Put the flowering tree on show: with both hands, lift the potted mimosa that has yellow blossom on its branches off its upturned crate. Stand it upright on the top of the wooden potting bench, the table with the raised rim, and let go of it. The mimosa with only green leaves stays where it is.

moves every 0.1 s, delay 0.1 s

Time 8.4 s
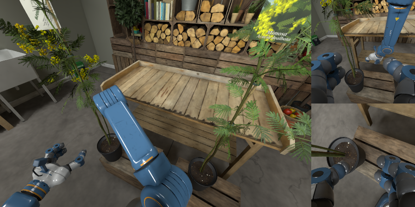C540 R449689389471585544594533499041t500467616i515531617m485531617e465572335 L422613309517517597598504482065t500545616i515457617m485457617e434537224

R500515500e502515499 L500515500e502517497
R500511499e502512499 L500511499e502515496
R500508499e501508499 L500508499e501510498
R500505500e500505500 L501505500e500505500
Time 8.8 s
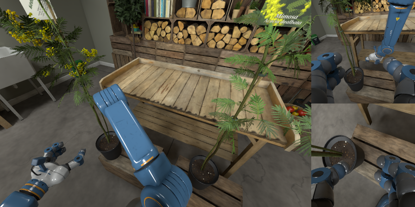C540 R449687389471585544594533499041t500467616i515531617m485531617e466569335 L422611309517517597598504482065t500545616i515457617m485457617e434535222

Re499503500
hold
hold
R494507498498502500500 L501506506
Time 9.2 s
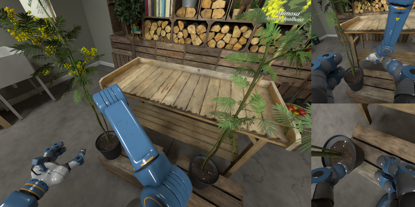C540 R449687389471585544594533499041t500467616i515531617m485531617e466570335 L423611309517517597598504482065t500545616i515457617m485457617e434536222

R487515496495505499500e486513496 L502513513500499499500
R480523494493509498500e479520493 L503520522
R474528492491511498500e482524496 L504525527500499499500
R472531491490512498500e489526502 L504528529500499498500
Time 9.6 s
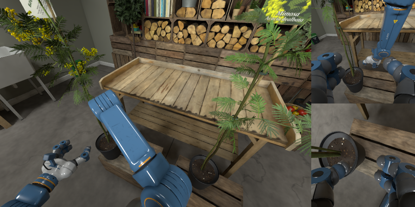C540 R442695387476589540594531487041t500467616i515531617m485531617e461575333 L424618317516517597599503483065t500545616i515457617m485457617e433540229

R473530492491512497500 L504527528
R476526493492510497500 L503523524500499499500
R480521494493508498500 L503519520499499499500
R485515496495506499500 L503514515499499499500
